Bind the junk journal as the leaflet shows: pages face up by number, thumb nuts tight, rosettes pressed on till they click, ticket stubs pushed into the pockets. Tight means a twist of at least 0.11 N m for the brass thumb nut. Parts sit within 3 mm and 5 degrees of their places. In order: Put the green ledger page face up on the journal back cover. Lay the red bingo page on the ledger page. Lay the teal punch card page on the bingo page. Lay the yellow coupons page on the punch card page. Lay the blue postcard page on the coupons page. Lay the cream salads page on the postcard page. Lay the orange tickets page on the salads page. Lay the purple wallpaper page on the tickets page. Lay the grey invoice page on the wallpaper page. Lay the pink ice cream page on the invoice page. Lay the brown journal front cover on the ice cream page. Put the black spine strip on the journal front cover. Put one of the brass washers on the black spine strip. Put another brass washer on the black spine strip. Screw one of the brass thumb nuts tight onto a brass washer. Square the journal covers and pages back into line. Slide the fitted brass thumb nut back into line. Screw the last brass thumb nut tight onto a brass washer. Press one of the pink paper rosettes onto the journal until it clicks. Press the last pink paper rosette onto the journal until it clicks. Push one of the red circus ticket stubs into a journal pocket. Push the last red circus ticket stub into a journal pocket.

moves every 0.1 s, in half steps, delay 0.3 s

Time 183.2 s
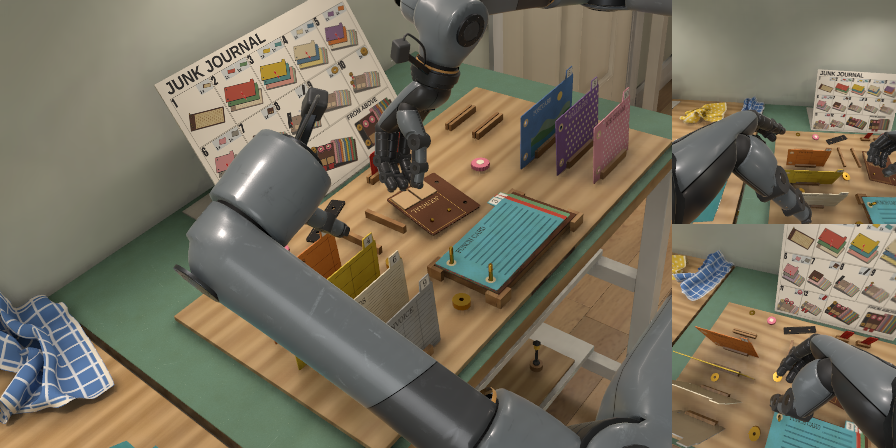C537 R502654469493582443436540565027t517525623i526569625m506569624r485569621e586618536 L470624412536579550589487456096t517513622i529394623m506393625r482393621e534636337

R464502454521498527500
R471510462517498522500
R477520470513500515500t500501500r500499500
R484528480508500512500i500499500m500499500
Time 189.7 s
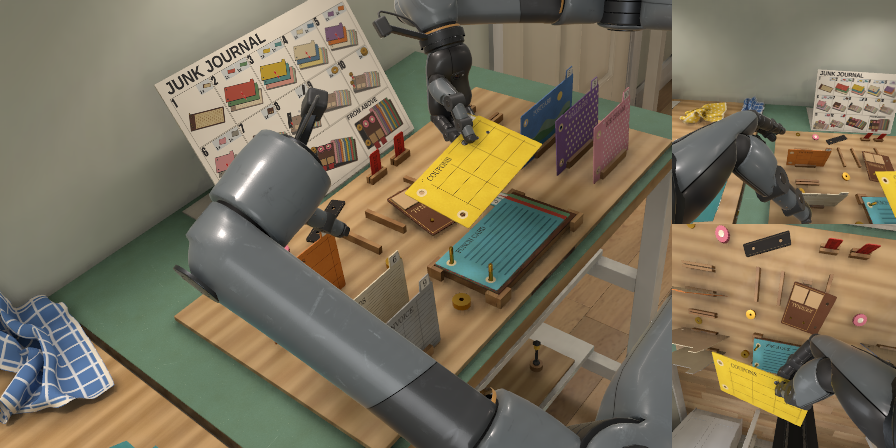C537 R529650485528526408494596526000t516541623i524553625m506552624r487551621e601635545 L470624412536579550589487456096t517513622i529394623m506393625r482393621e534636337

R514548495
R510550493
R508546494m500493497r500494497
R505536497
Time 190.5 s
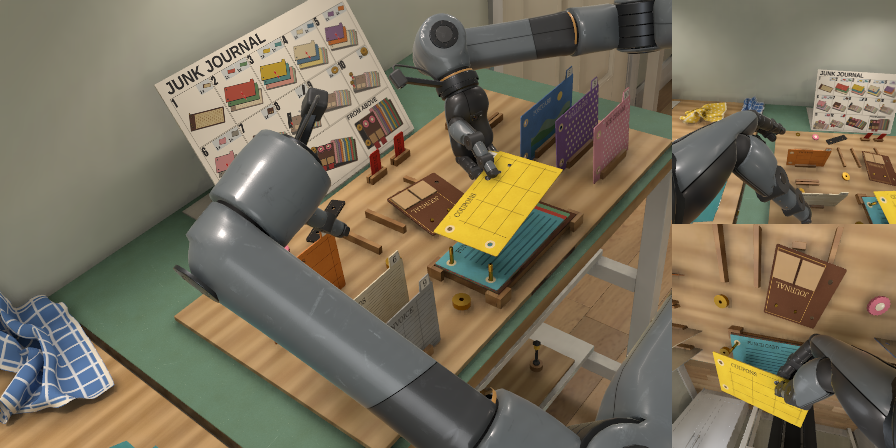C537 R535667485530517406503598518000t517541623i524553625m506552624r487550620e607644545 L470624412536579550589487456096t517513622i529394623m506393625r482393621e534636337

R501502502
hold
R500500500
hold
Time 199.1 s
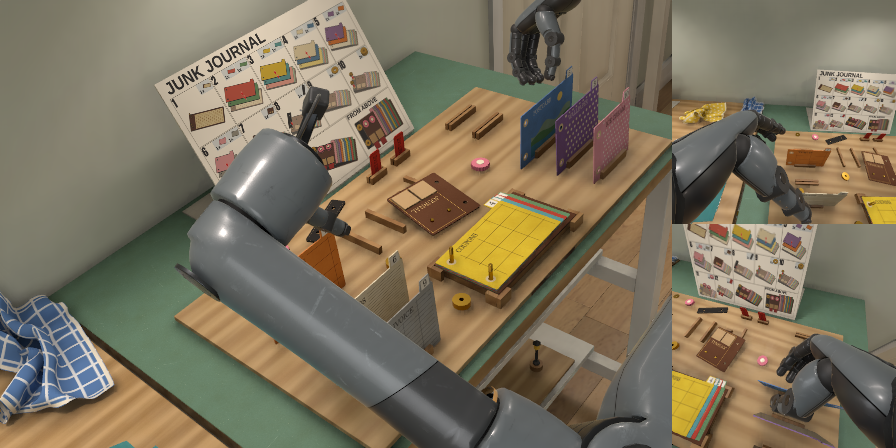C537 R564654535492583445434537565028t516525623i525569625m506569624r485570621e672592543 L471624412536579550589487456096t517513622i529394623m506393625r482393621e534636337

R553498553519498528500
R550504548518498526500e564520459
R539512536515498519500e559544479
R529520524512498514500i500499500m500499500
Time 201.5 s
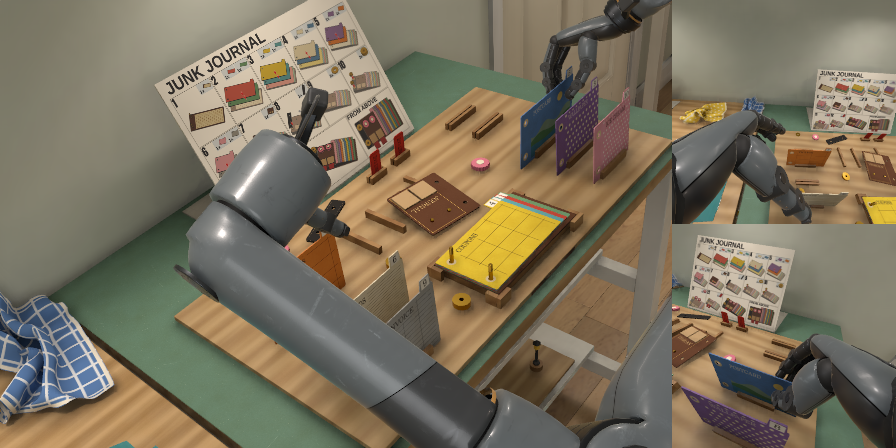C537 R575670547467588464426500568013t517531623i525560625m506560625r486559621e688592530 L470624412536579550589487456096t517513622i529394623m506393625r482393621e534636337

Rt500504500i500495500m500495500
Rt500506500m500496500
Rt500506500
Rt501510497i499493498m500497499r500497499
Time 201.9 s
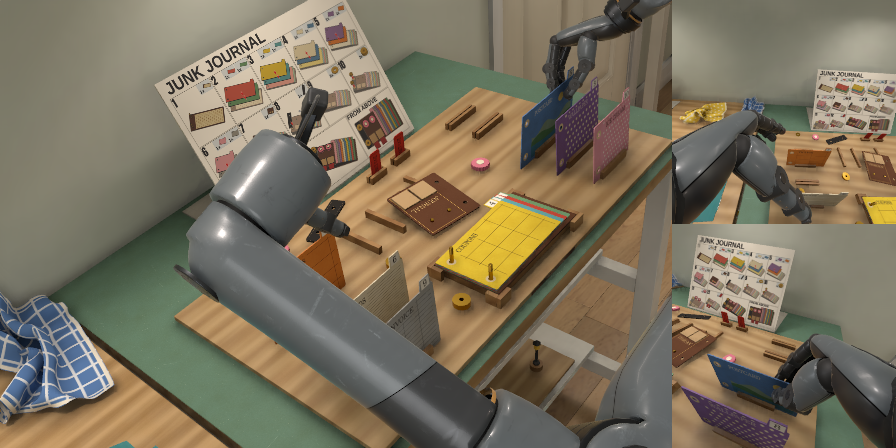C537 R575670547467588464426500568003t517534624i524553625m506554625r487552621e688592530 L470624412536579550589487456096t517513622i529394623m506393625r482393621e534636337

Rt503524489i499484493m500493496r500495498
Rt505536480i498477488m500489493r501493497
Rt506537478i498477487m500489493r501493497
R502498499t506538479i498476488m500488494
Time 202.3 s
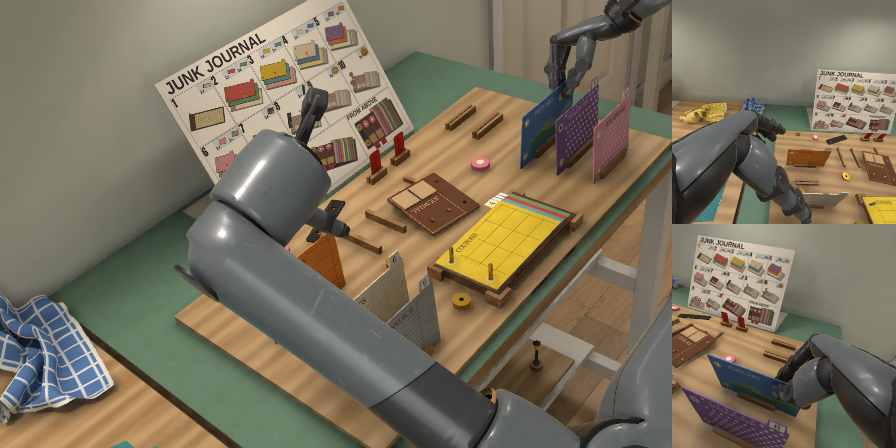C537 R575670547467588464426500568000t517538624i524551625m506552625r487551622e688592530 L470624412536579550589487456096t517513622i529394623m506393625r482393621e534636337

R502496499
R500492500
R500486500
R502476499
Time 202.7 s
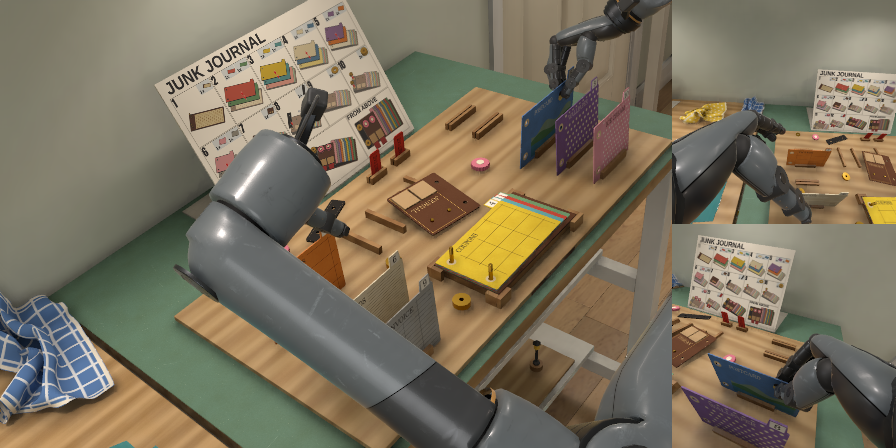C537 R575670547467588464426500568000t516538623i524550625m506551624r487551621e688592530 L470624412536579550589487456096t517513622i529394623m506393625r482393621e534636337

R502464499
R502454499
R500444500
R500438500
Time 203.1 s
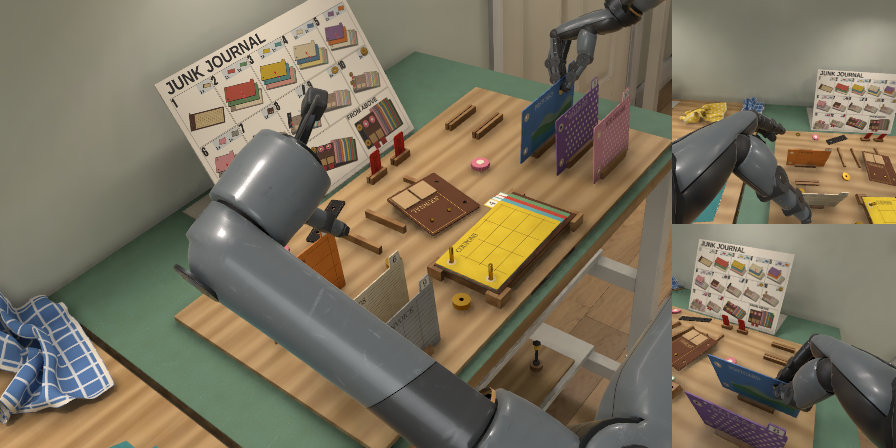C537 R575665547467588464426500568000t516538623i524550625m506550624r487550621e689591528 L470624412536579550589487456096t517513622i529394623m506393625r482393621e534636337

R499434498
R496434498498500497500
R491442494494502492500
R488452489490502490500
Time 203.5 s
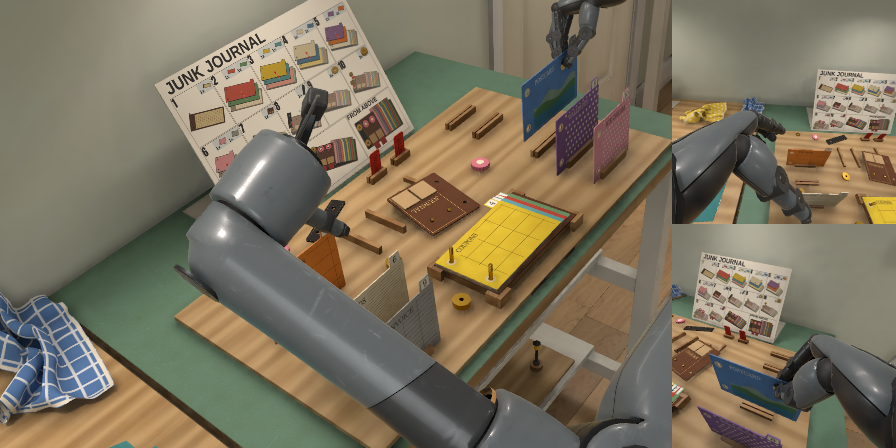C537 R575652547467588465427500568000t516538623i524550625m506550624r487549621e692590524 L470624412536579550589487456096t517513622i529394623m506393625r482393621e534636337

R481464484487502485500
R476472480485502481500
R473480478483502478500
R470486474480502475500t507538479m500490494
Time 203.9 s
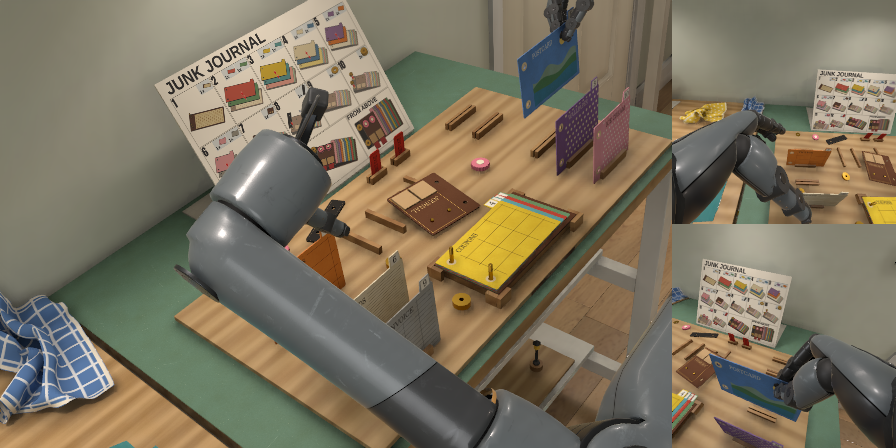C537 R573641545474588459428511569000t516538623i524550625m506550624r487549621e689589527 L471624412536579550589487456096t517513622i529394623m506393625r482393621e534636337

R467492469480504475500
R465500463480504475500
R465506456479502473500
R462512451479502473500
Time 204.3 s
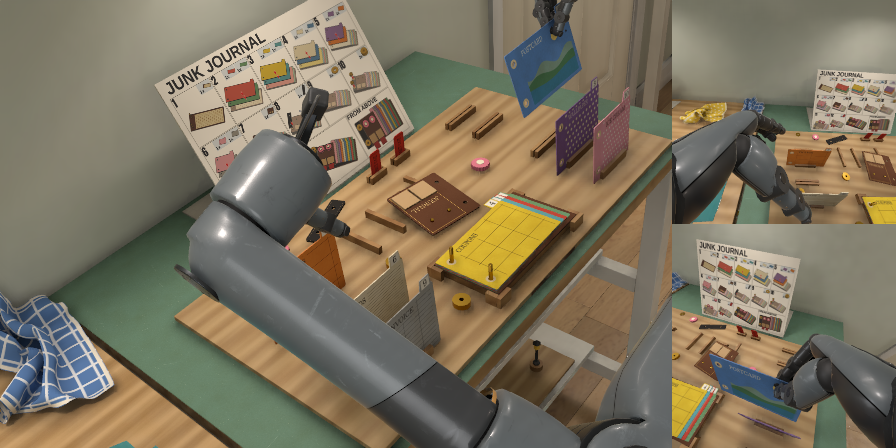C537 R567638538488584447433533567000t516538623i524550625m506550624r487549621e678591539 L470624412536579550589487456096t517513622i529394623m506393625r482393621e534636337

R459516448479504473500e414524547
R457518445479504473500
R459518443479502473500
R460520445479502473500
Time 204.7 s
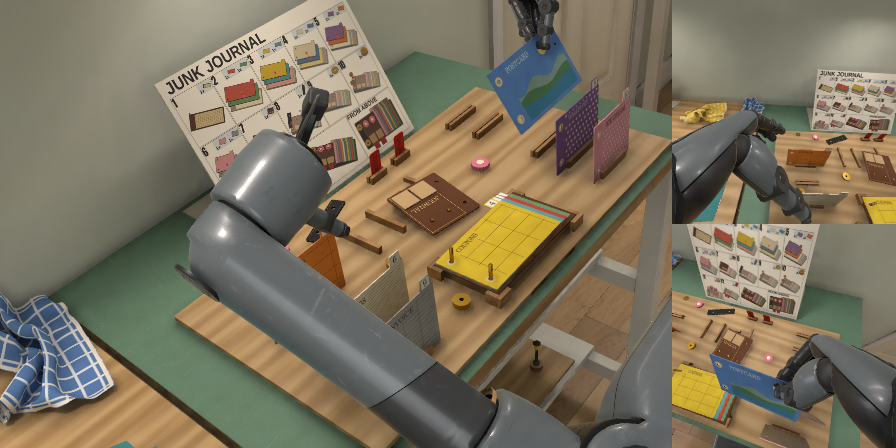C537 R559640528503575434444556561000t516538623i524550625m506550624r487549621e661597551 L470624412536579550589487456096t517513622i529394623m506393625r482393621e534636337

R460520445479504473500e413522514
R459520443477504474500
R460520442477504474500
R462520444479504473500t508538478
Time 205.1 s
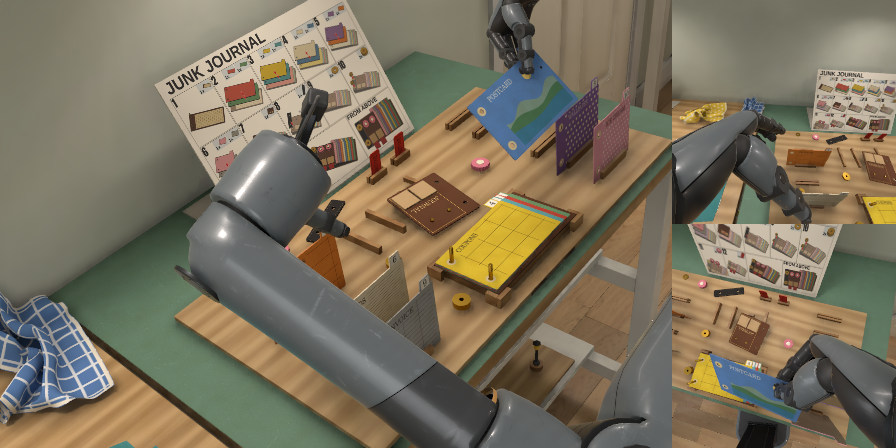C537 R551644515516562423459575552000t516538623i524550625m506550624r487549621e641603556 L470624412536579550589487456096t517513622i529394623m506393625r482393621e534636337

R463520446479504473500
R463522446476504473500
R463522446477504474500
R464524447480504475500e436526481
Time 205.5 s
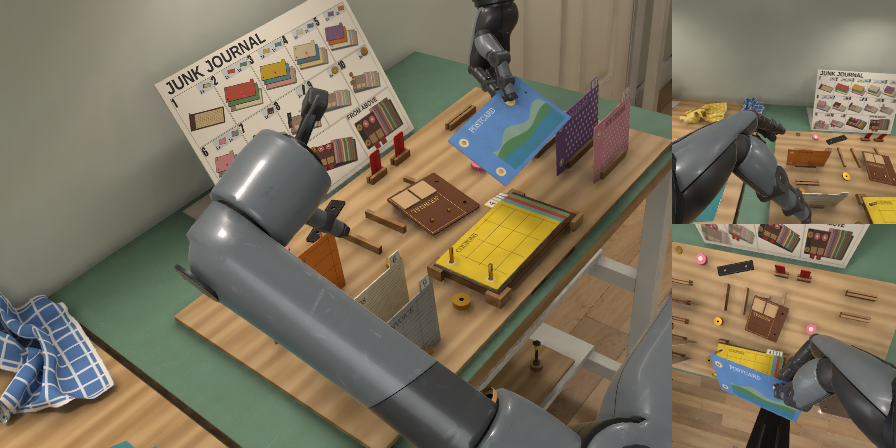C537 R543647502525544414478589539000t517538623i524550625m506550624r487549621e623609555 L470624412536579550589487456096t517513622i529394623m506393625r482393621e534636337

R470526453483504478500
R479532459486502483500
R490540468489502488500
R497542478493502493500
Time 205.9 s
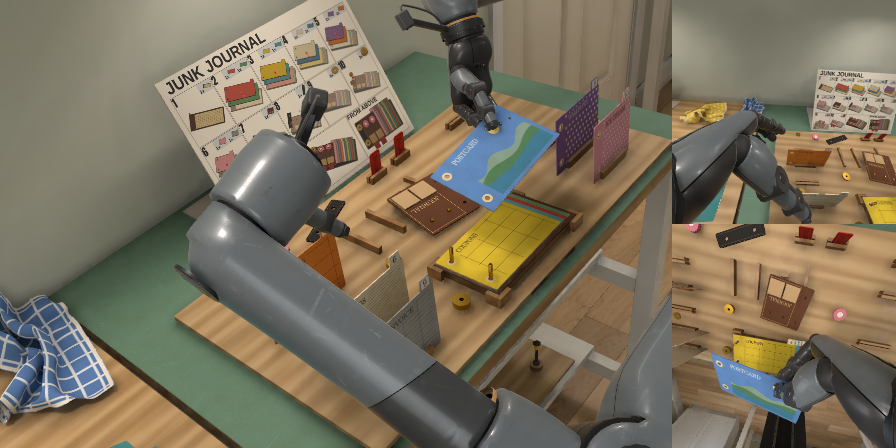C537 R535653490529523407498597524000t517539623i524550625m506550624r487549621e609616551 L470624412536579550589487456096t517513622i529394623m506393625r482393621e534636337

R503544486
R508546490
R507542493
R505534497
